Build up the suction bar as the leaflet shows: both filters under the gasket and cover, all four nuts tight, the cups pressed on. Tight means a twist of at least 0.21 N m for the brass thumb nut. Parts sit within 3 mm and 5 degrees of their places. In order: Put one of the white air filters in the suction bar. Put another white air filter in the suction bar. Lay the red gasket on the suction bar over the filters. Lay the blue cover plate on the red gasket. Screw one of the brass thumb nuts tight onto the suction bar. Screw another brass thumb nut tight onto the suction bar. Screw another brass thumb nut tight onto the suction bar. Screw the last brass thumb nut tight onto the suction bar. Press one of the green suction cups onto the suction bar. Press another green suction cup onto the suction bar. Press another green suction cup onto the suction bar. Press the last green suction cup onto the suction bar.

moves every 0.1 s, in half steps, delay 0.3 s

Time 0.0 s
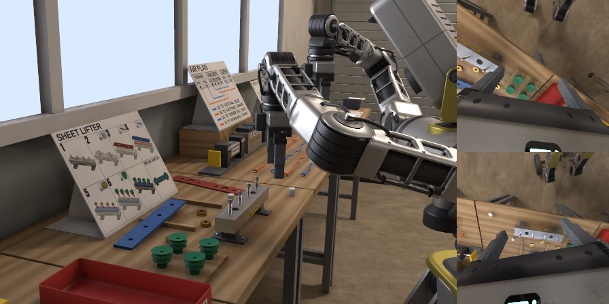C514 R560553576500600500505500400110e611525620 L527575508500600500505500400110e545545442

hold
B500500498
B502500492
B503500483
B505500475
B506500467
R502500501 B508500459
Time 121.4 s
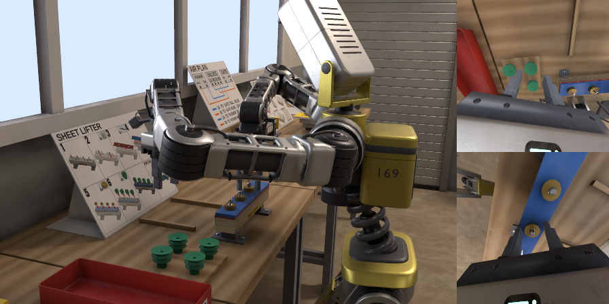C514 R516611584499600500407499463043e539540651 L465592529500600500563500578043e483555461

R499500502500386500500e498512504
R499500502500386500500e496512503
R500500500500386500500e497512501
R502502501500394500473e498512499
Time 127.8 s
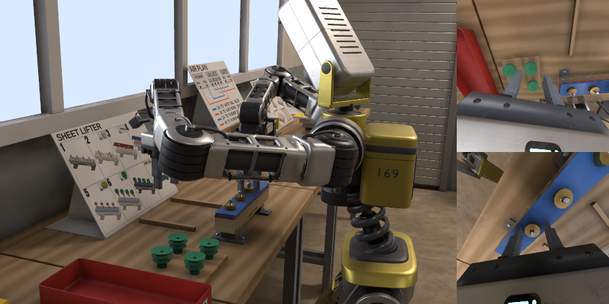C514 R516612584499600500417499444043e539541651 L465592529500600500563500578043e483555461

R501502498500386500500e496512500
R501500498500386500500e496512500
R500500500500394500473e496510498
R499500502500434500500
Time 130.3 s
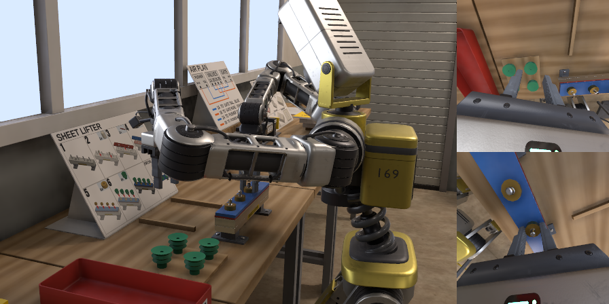C514 R517612584500600500422500562028e539537649 L466592529500600500563500578043e483555462

R498502499500614500500e502484492
R497502501500612500500e503482490
R497500501500614500500
R497500501500614500500
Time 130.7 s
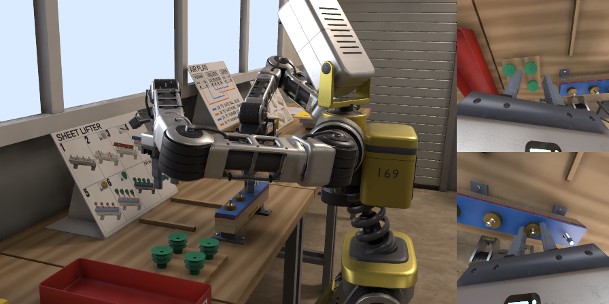C514 R517612584500600500497500600028e540533648 L466592529500600500563500578043e483555461

R497500501502614501500
R497500501502614501500e503474486
R499500502500606500500e505474485
R499500502500566500500
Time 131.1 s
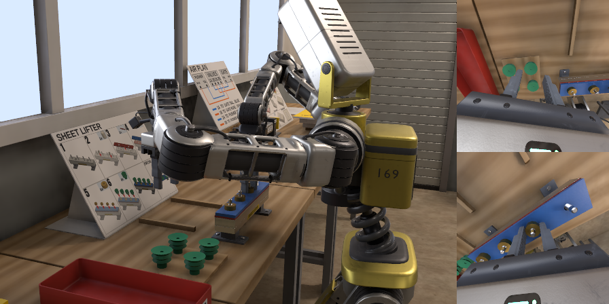C514 R517612584500600500574500567028e540529646 L465592529500600500563500578043e483555461

hold
hold
R499500502500500500500
R499500502500500500515
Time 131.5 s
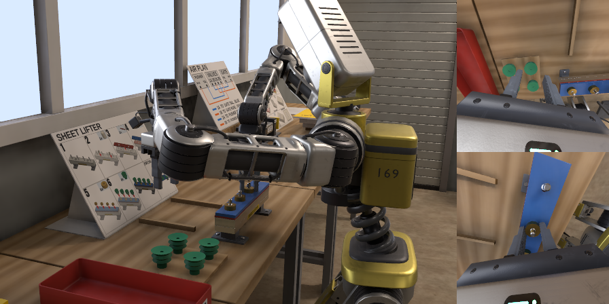C514 R516612584500600500599500511028e541525644 L465592529500600500563500578043e483555461

hold
hold
hold
R501500498500492500500
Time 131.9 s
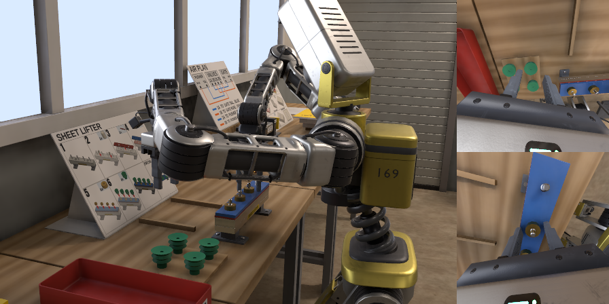C514 R516612584500600500599500511043e541525644 L465592529500600500563500578043e483555461

R500500500500452500500
R500500500500410500500
R500500500500392500500
R500500500500388500500e496518509
R500500500500388500500e496514507
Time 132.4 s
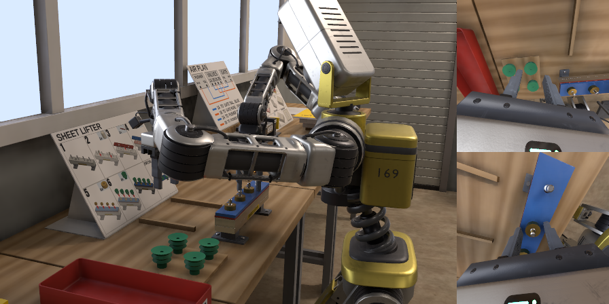C514 R516612584500600500596500526043e541526644 L465592529500600500563500578043e483555461

R500500500502388501500e496516507
R500500500500388500500e498520508
R500500500500388500500e497518510
R500500500500388500500e498516508
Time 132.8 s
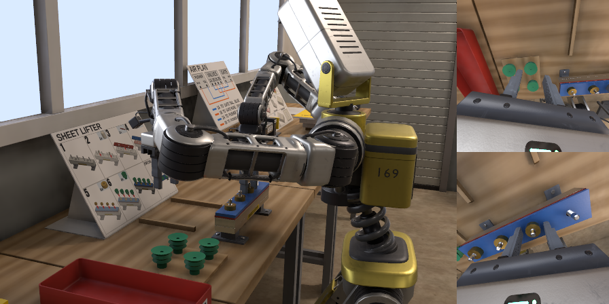C514 R516612584500600500545500590043e540530647 L465592529500600500563500578043e483555461

R500500500500388500500e498516508
R500500500500390500500e500518509
R500500500500390500500e498516508
R500502500500388500500e498516508
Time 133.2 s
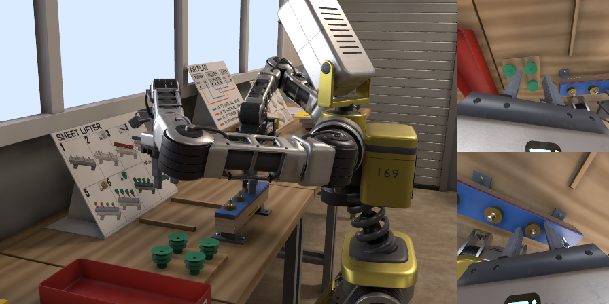C514 R516612584500600501461499592043e539534648 L465592529500600500563500578043e483555461

R500500500500388500500e499514506
R502500501500388500500e499514506
R500500500500388500500e499514506
R500502500500388500500e498514504
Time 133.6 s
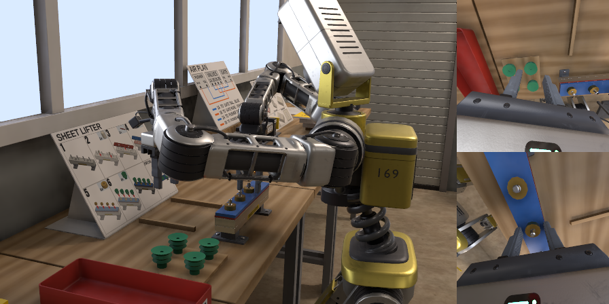C514 R516612584499600500405499532043e539538650 L465592529500600500563500578043e483555461

R498500499500388500500e498514504
R498498499500388500500e496512503
R500500500500388500500e497512501
R500502500500388500500e497512501
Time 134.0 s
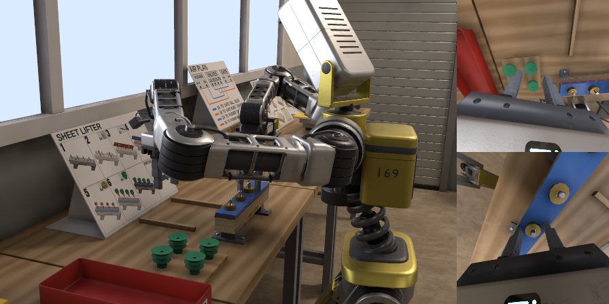C514 R516612584499600500409499458043e539541651 L465592529500600500563500578043e483555461

R500500500500396500472e497512501
R500500500500436500500
hold
hold
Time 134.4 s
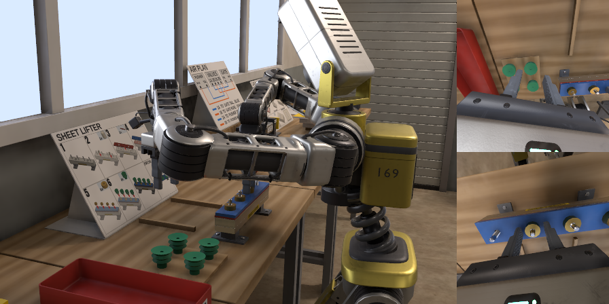C514 R516612584500600499483499401043e538544652 L465592529500600500563500578043e483555461

R500500500500500500500
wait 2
R500500500500544500500
R500500500500590500500
R500500500500604500500e503486495
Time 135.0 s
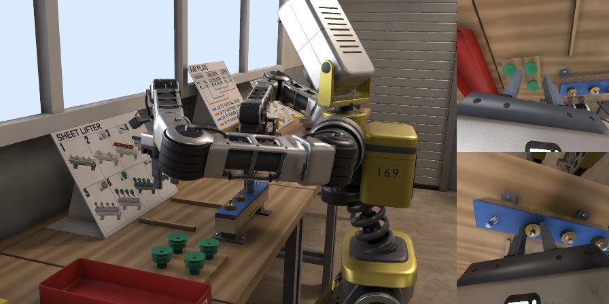C514 R516612584500600499511499401029e538545652 L465592529500600500563500578043e483555461

R500500500500604500500e503482495
R500500500500606500500e502486496
R500500500500606500500e500488496
R498500499500604500500e501488494
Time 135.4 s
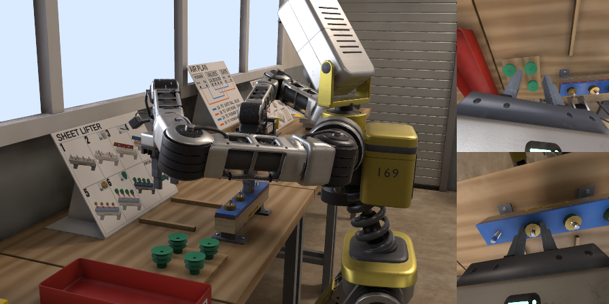C514 R516612584500600499459499409029e538543652 L465592529500600500563500578043e483555461

R499500497500604500500e501486494
R499500497500606500500e501486494
R499500497500606500500e500486496
R499500497500606500500e500486496
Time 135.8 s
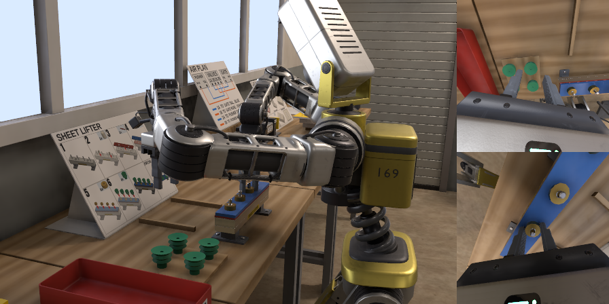C514 R516612584499600500406499466029e539540651 L465592529500600500563500578043e483555461

R498500499500604500500e500486496
R498500499500604500500e501486494
R498500499499606502500e501484494
R498500499499606502500e501484494
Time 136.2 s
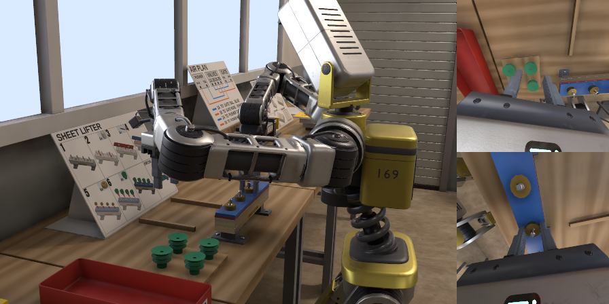C514 R517612584500600501411499545029e539537650 L465592529500600500563500578043e483555462

R498500499500600500500e502484492
R498500499500576500500
R498500499500552500500
R498500499500542500500
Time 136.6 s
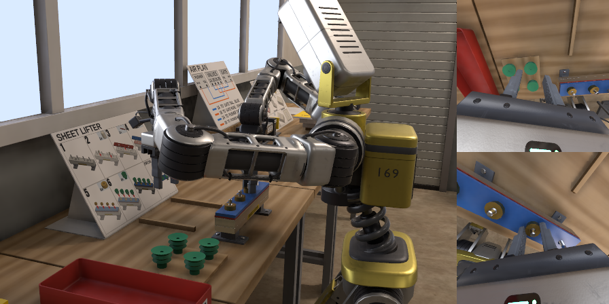C514 R517612584500600500470499595029e539534648 L465592529500600500563500578043e483555461

R498500499500538500500
R498500499500538500500
R498500499500538500500
R498500499500538500500
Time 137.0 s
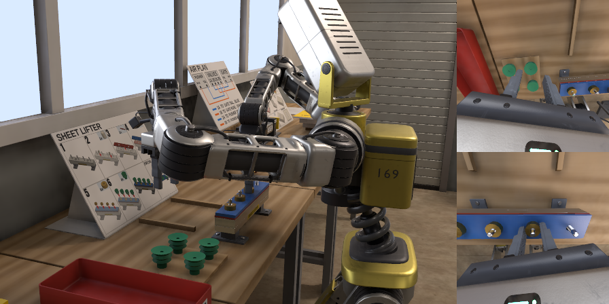C514 R517612584500600501517499599029e540532647 L465592529500600500563500578043e483555461

R498500499500536500500
R500500500500528500500
R500500500500518500500e502490496
R500500500500514500500
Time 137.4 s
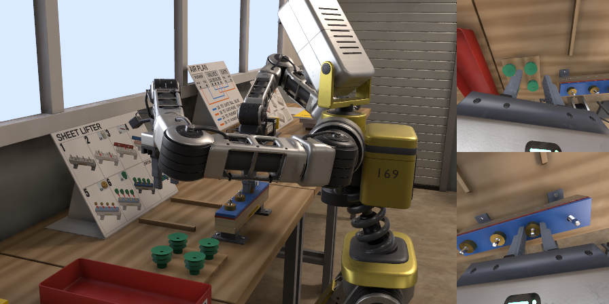C514 R516612584500600500544499590029e540531647 L465592529500600500563500578043e483555461

R501500498500512500500
R501500498500512500500
R501500498500514500500
R500500500500514500500
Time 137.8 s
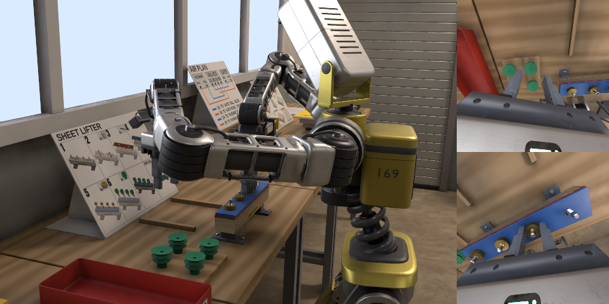C514 R516612584500600500558500581028e540530646 L465592529500600500563500578043e483555461

R500500500500514500500
R500500500500514500500
R500500500500496500500
hold
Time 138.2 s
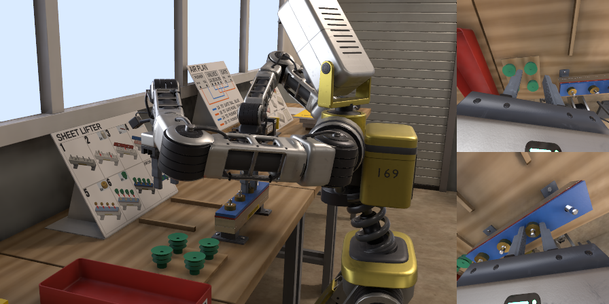C514 R516612584500600500565500576028e540529646 L465592529500600500563500578043e483555461

hold
hold
hold
R500500500500538500500
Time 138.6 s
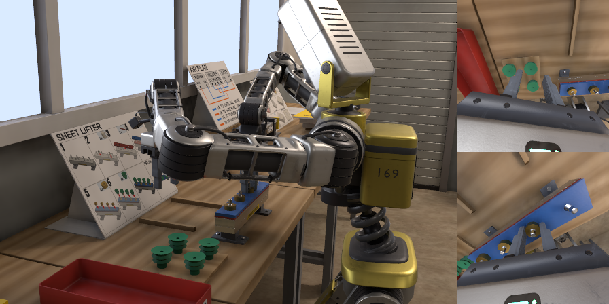C514 R516612584500600500567500574028e540529646 L465592529500600500563500578043e483555461

R500500500500580500500
R500500500500596500500e504480488
R500500500500590500500e504478487
R500500500500558500500
hold
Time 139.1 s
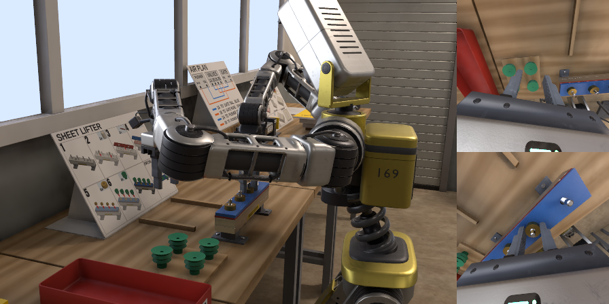C514 R516612584500600500580500560029e540528646 L465592529500600500563500578043e483555461

hold
hold
R499500502500502500515
hold
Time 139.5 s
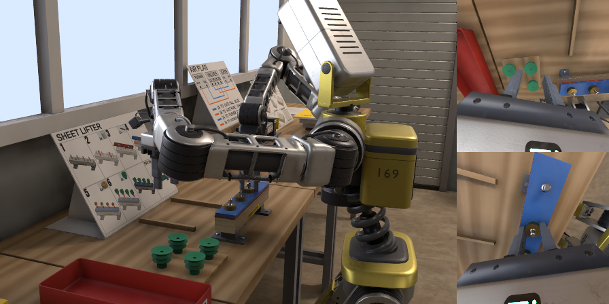C514 R516612584500600500599500512028e541525644 L465592529500600500563500578043e483555461

hold
hold
hold
hold
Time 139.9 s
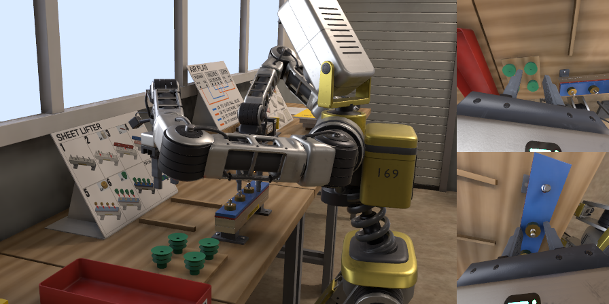C514 R516612584500600500599500512043e541525644 L465592529500600500563500578043e483555461

R496486507503498499500
R488472519504494500509
R470470546508488502500
R453474575514482503500
R437484594518478504500
R429496601520476505500
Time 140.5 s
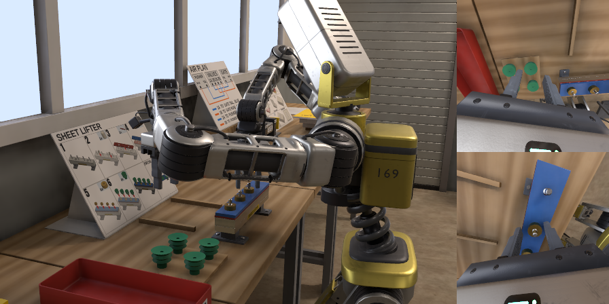C514 R515609586500600502599500514053e543525645 L465592529500600500563500578043e483555461

R427504606521472506500e509532527
R425508610525470508500e507538526
R425510610526468511500e509544527
R424510607524466514500
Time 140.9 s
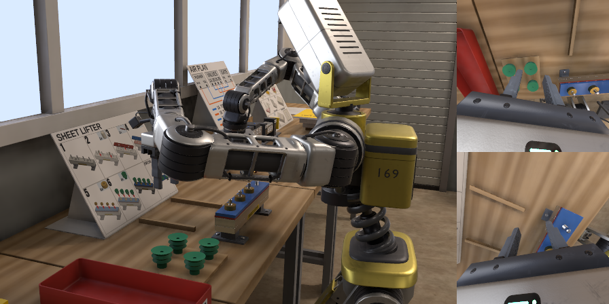C514 R504605602497599511596500527052e548528651 L465592529500600500563500578043e483555461

R420512606523466516500e511540523
R421514604523466516500e507542521
R420518601522468518500
R419522600520468519500e507544517
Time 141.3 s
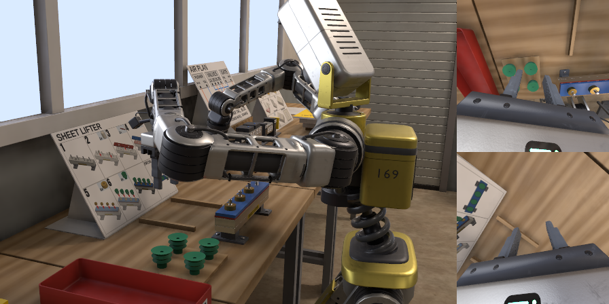C514 R486607630484595528586499551052e550536656 L465592529500600500563500578043e483555461

R420526598519468521500
R423528596516468521500
R424528594514470521500
R424528594513472518500
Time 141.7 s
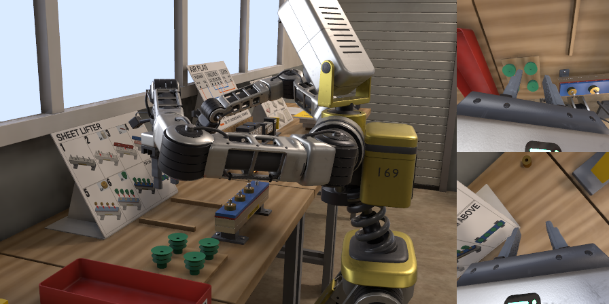C514 R469611652465586536571499570052e552545660 L465592529500600500563500578043e483555461

R423530591512476517500
R426532586508480515500
R436530569504488511500
R450526551
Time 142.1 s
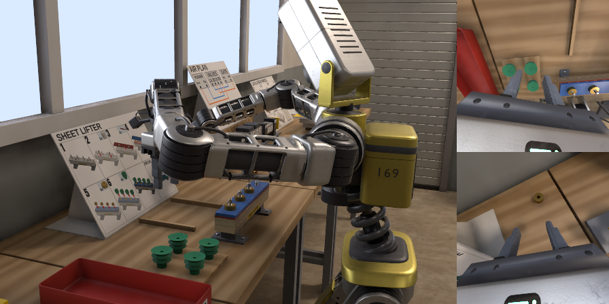C514 R452617674446576536554499584052e550553661 L465592529500600500563500578043e483555461

R465520530501498503500
R477516515
hold
R496502500
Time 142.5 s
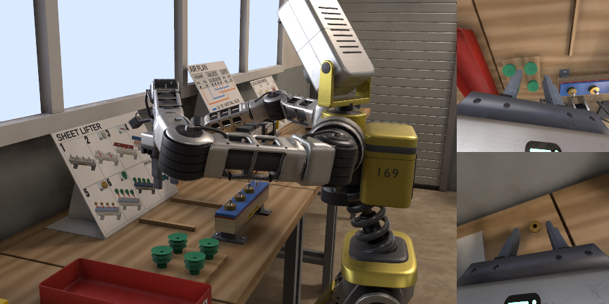C514 R439624690438571533546499589052e540562657 L465592529500600500563500578043e483555461

hold
R498502499
hold
hold
